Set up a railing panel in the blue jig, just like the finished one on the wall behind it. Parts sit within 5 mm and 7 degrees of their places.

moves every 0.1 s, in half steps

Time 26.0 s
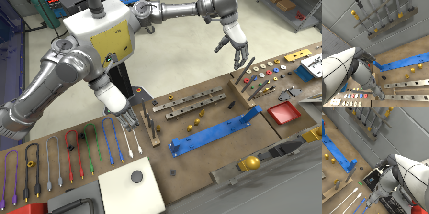C562 R468640317500600500567500426103t509490633i525612635m507613635r489613631e379626304 L574635384500600500433500575104t509510633i525388635m507387635r489387631e570633477

R498498502 L498498502
R498494502 L498494502
R498480502e502486500 L498480502e501484496
R498464500e502468500 L496464503e501468496
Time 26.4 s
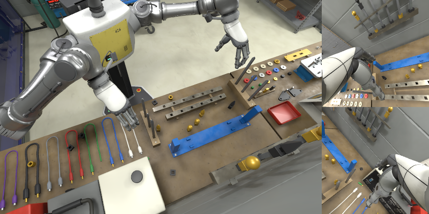C562 R468637317500600500567500426103t509490633i525612635m507613635r489613631e379624304 L575633384500600500433500574104t509510633i525388635m507387635r489387631e570631477

R496452503e502458500 L496452503e501456496
R496446503e504454499 L496446503e501454492
R498446502e504454499 L498446502e501454492
R498452500e504456499 L498450500e501456494
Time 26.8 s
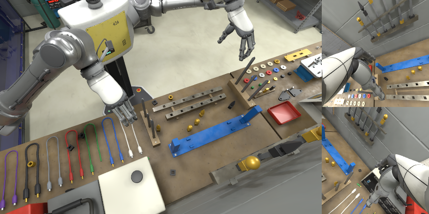C562 R468626317500600500567500426103t509490633i525612635m507613635r489613631e379614304 L574621384500600500433500574104t509510633i525388635m507387635r489387631e570621477

R498456500e502460500 L498456500e499458496
R498462502e502466500 L498462500e499464496
R498470502e502472500 L498470502e501472496
R498482502e500480498 L498482502e502480500
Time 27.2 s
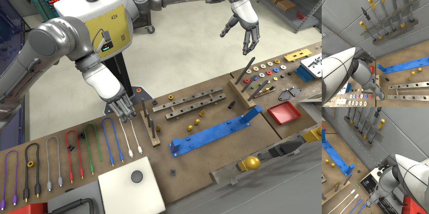C562 R468619317500600500567500426103t509490633i525612635m507613635r489613631e379606304 L574614384500600500433500574104t509510633i525388635m507387635r489387631e570612477

hold
L498498502
hold
hold
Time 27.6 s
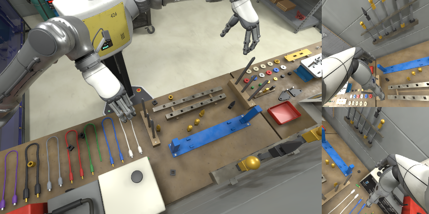C562 R468619317500600500567500426103t509490633i525612635m507613635r489613631e379605304 L575614384500600500433500575104t509510633i525388635m507387635r489387631e570611477

hold
L496498501
L493500495
L487502484500502498500e499488492
L481504475499504496500e498480490
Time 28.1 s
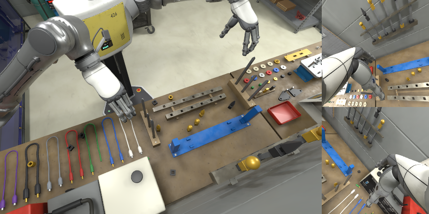C562 R468619317500600500567500426103t509490633i525612635m507613635r489613631e379605304 L573615382500600500434500575104t509510633i525388635m507387635r489387631e570610476

L476506468499506496500e498476486
L471510460499506494500e495464485
L466516457499506494500e493458485
L464520456497506494500e491454483
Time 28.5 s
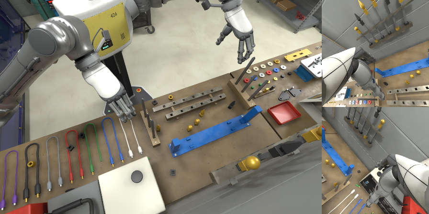C562 R468619317500600500567500426103t509490633i525612635m507613635r489613631e379604304 L568617373504600500437502578104t509510633i525388635m507387635r489387631e569602474

L466526457497506496500e489452484
L468530465499506496500e487448486
L471536471499506496500e484442491
L478540479e483444495
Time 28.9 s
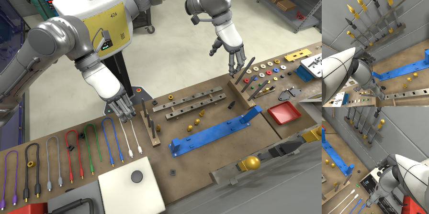C562 R468619317500600500567500426103t509490633i525612635m507613635r489613631e379604304 L562623365508600500440504580104t509510633i525388635m507387635r489387631e566590471

L486540488e479442497
L494540499e478442502
L500538510500500502500e477444506
L505538519501498504500e475448508
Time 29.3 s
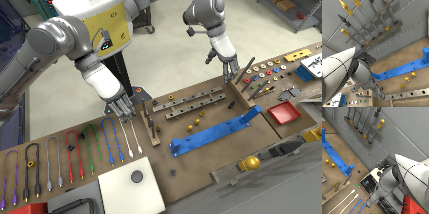C562 R468619317500600500567500426103t509490633i525612635m507613635r489613631e379604304 L560634363508600501441504581104t509510633i525388635m507387635r489387631e561577472

L512534524501496504500e475452508
L515528528499494504500e477456510
L516522532499492506500e478458512
L516518534499492506500e480464512
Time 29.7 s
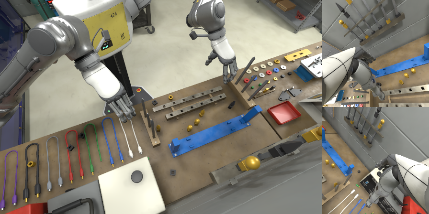C562 R468619317500600500567500426103t509490633i525612635m507613635r489613631e379604304 L563641369504600501437502578104t509510633i525388635m507387635r489387631e556567475

L518514531499494504500e481472509
L515510528499494504500e483476507
L510508525e487482504
L507504517500496502500e492488501
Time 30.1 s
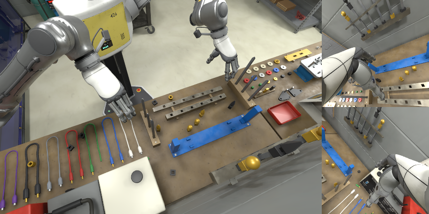C562 R468619317500600500567500426103t509490633i525612635m507613635r489613631e379605304 L566644375500600500434500575104t509510633i525388635m507387635r489387631e552561479

L502502512e497494496
hold
L498498502
hold
hold
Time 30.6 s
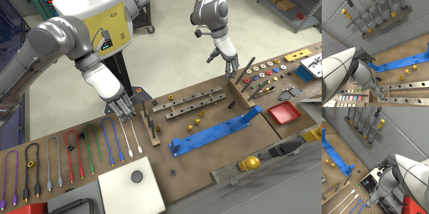C562 R468619317500600500567500426103t509490633i525612635m507613635r489613631e379604304 L567644376500600500433500575104t509510633i525388635m507387635r489387631e552560479

hold
hold
L496496503
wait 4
R503500506502502498500
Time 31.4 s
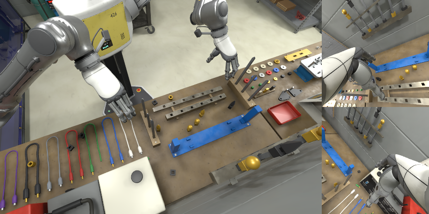C562 R468619317500600500567500425103t509490633i525612635m507613635r489613631e379604304 L566644376500600500433500575104t509510633i525388635m507387635r489387631e552560479

R508502511505502495500e502500500
R513504516507504491500e502496502
R518504521510506488500e502494502
R523506526516508485500e502494502
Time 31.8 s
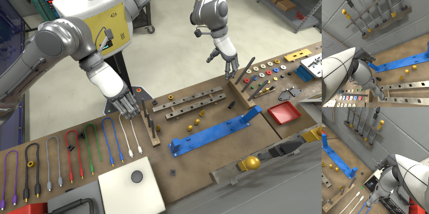C562 R472620321507599507564500423103t509490633i525612635m507613635r489613631e379603304 L566644376500600500433500575104t509510633i525388635m507387635r489387631e552560479

R528508532519510482500e496492501
R531510537523512480500e498490502
R534512543529514479500e498488502
R535512549537518477500e496486503
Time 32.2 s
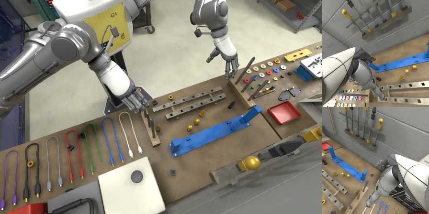C562 R481623330523594524556507418103t509490633i525612635m507613635r489613631e379601304 L566644376500600500433500575104t509510633i525388635m507387635r489387631e552560479

R536510553543522476500e494486503
R534510555549524475500e495486505
R532508557555528476500e493482505
R530506558561532479500e492484503
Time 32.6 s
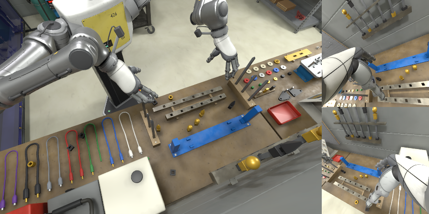C562 R489624343545574549542531415103t509490633i525612635m507613635r489613631e377596306 L566644376500600500433500575104t509510633i525388635m507387635r489387631e552560479

R526504556570536480500e491484506
R523502551576540483500e487484506
R520498543583544486500e485482507 L498498502
R518494535590548491500e487482506
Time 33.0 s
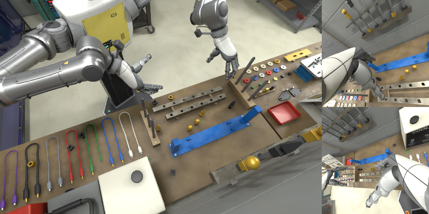C562 R496623354571533563524572435103t509490633i525612635m507613635r489613631e375592307 L566644376500600500433499575104t509510633i525388635m507387635r489387631e552561479

R515490526594552494500e487482506
R511488516601554497500e487482508
R507484507608556500500e485482509
R508478497616558504500e489482508
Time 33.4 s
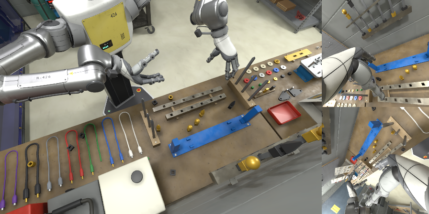C562 R500618355593490535510599500103t509490633i525612635m506613635r489613631e372587309 L567644376500600500433499575104t509510633i525388635m507387635r489387631e552561479

R509472492627560506500e493482507
R514464485636564509500
R519462479638564513500
R520464476630560514500
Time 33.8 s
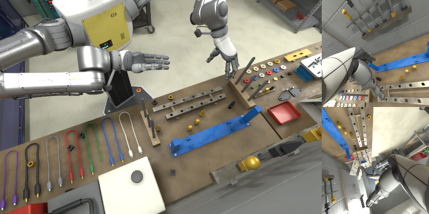C562 R504611348597493475525557579103t509490633i525612635m506613635r489613631e371580312 L566644376500600501433500575104t509510633i525388635m507387635r489387631e552560479

R519474470618556514500e513482506
R517486467608556514500e515488504
R512500461602556515500e517484505
R507512458596558514500
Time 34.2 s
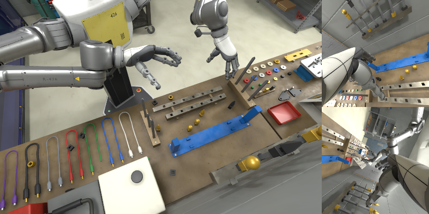C562 R507611339577537448559491580103t509490633i525612635m506613635r489613631e374575314 L567644376500600500433500575104t509510633i525388635m507387635r489387631e552560479

R499520458590560515500
R491532457582562516500
R483538458576564515500e514476512
R477544461567564515500e514476512
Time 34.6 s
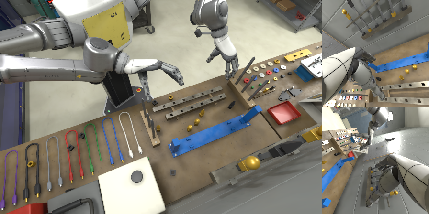C562 R503620329546576455589464529103t509490633i525612635m506613635r489613631e376569316 L567644376500600500433500575104t509510633i525388635m507387635r489387631e552560479

R470546465562562516500e513476514
R462548470555560515500e513476514
R459546475547560514500e512478512
R456542479541556515500e514480512
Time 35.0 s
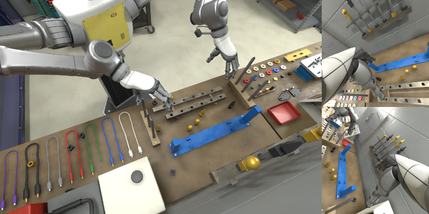C562 R494632323521595475592473473103t509490633i525612635m506613635r489613631e377565319 L566644376500600500433500575104t509510633i525388635m507387635r489387631e552561479

R455540484535552514500e512480512
R455536487529548513500e512482510
R458532491524542512500e512484510
R462526494520536513500
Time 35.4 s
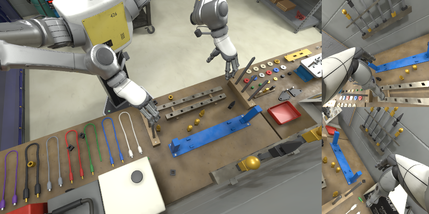C562 R485640321507599492579490439103t509490633i525612635m506613635r489613631e378561321 L567644376500600500433500575104t509510633i525388635m507387635r489387631e552560479

R467520498514530512500
R472516501510524508500
R478512502507518507500
R484508501505512505500
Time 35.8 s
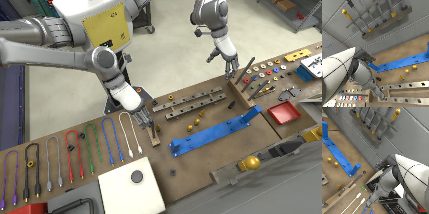C562 R479643321501600499568499427103t509490633i525612635m506613635r489613631e379560322 L567644376500600500433500575104t509510633i525388635m507387635r489387631e552560479

hold
hold
hold
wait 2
R496496503
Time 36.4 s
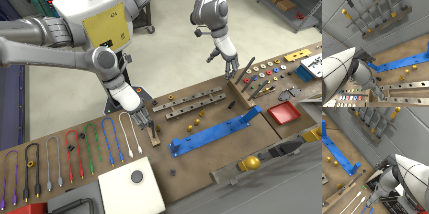C562 R479644321499600500567500425103t509490633i525612635m506613635r489613631e379559322 L567644376500600500433500575104t509510633i525388635m507387635r489387631e552560479

hold
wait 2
Lm500501500
Li497500500m499516499r500509501
Li494500500m498543486r499540495
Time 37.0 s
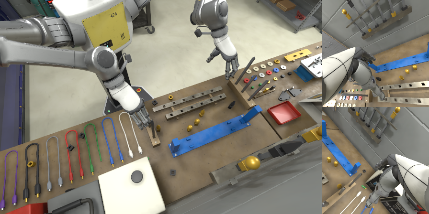C562 R478644321499600500567500426103t509490633i525612635m506613635r489613631e379559322 L567644376500600500433500575102t509510633i523387635m506398635r489393632e552560479

Li493500500m499558462r500566467
Li494500500m501545450r500556446
Lm502521461r502527452
Lm501505482r501504473
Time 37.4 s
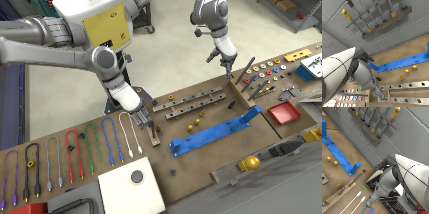C562 R478644321499600500567500426103t509490633i525612635m506613635r489613631e379559322 L567644376500600500433500575074t509510633i516388634m506452583r489457579e552560479

Lm501501494r501500490
Lr500500495
hold
Rm500499500
Ri497500500m499484499r500491501
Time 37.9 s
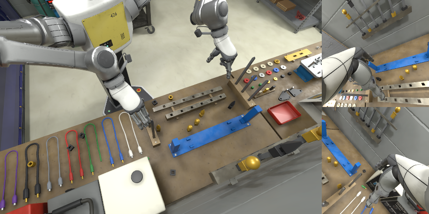C562 R478644321499600500567500426103t509490633i525612635m506613635r489613631e379559322 L567644376500600500433500575074t509510633i516388634m507453580r489457572e552560479

Ri494500500m498457486r499460495
Ri493500500m500442462r500434467
Ri495500499m501454450r500444446
Ri497500500m502479461r502473452
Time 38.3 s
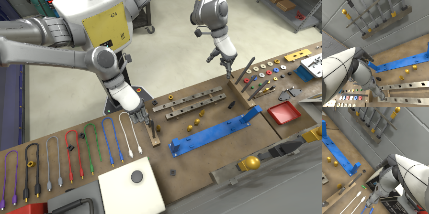C562 R478644321499600500567500426079t509490633i518612634m505558609r487556613e379559322 L567644376500600500433500575074t509510633i516388634m507453580r489457572e552560479

Rm501495482r501495475
Rm500499494r501500490
Rr500501494
Rm500500499
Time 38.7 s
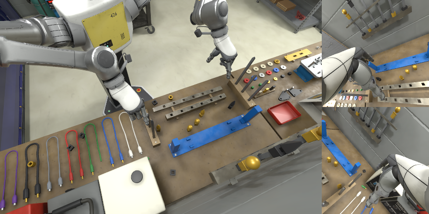C562 R478644321499600500567500426073t509490633i516612634m506547580r489543573e379559322 L567644376500600500433500575074t509510633i516388634m507453580r489457572e552560479

Rr500500499 B501503498
B502511491
B504523482
R505498505500500500500 B507536474
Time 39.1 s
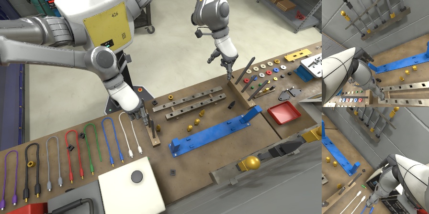C562 R478644321500600500565500424073t509490633i516612634m507547580r489543572e380559326 L567643374500600501436500576074t509510633i516388634m507453580r489457572e557560478

B509546467
B511553460
R501498504 B512559456
B513561454
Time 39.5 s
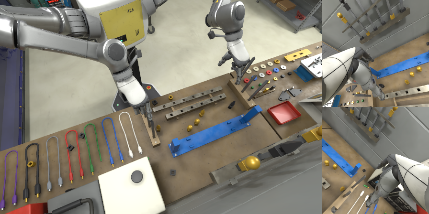C562 R484644327500600500555500417073t509490633i516612634m507547580r489543572e385559342 L579644369500600500445499583074t509510633i516388634m507453580r489457572e579561473

B514561453
B513558456
B511553460
B509546465
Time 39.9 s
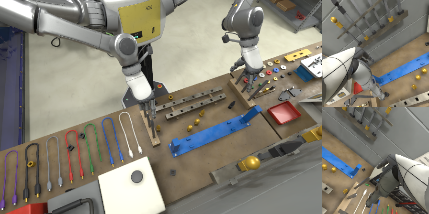C562 R489644331500600500544500410073t509490633i516612634m507547580r489543572e393559360 L589644360500600501457499590074t509510633i516388634m507453580r489457572e603560463

B507536473
B504524482
B502512491
hold
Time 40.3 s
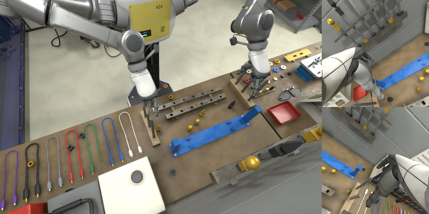C562 R492644333500600500538500408073t509490633i516612634m507547580r489543572e397560367 L593644356500600500462499592074t509510633i516388634m507453580r489457572e613560458

hold
hold
hold
L503500504
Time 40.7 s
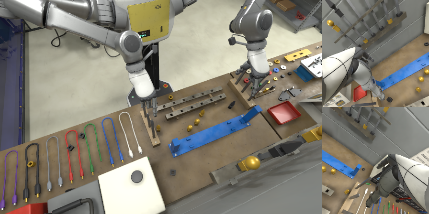C562 R490644332500600500538500408073t509490633i516612634m507547580r489543572e398559367 L592644355500600501462500592074t509510633i516388634m507453580r489457571e613560458

hold
hold
hold
hold
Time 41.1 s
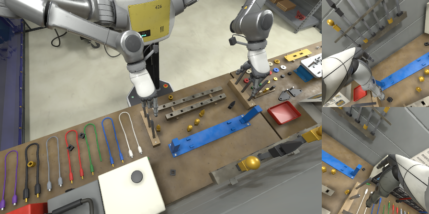C562 R491644332500600500538500408073t509490633i516612634m507547580r489543572e398559367 L592644356500600500462500592074t509510633i516388634m507453580r489457571e613560458

hold
hold
hold
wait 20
R509518507t501505501i500493501 L497516509t501495501i500508502e511518494
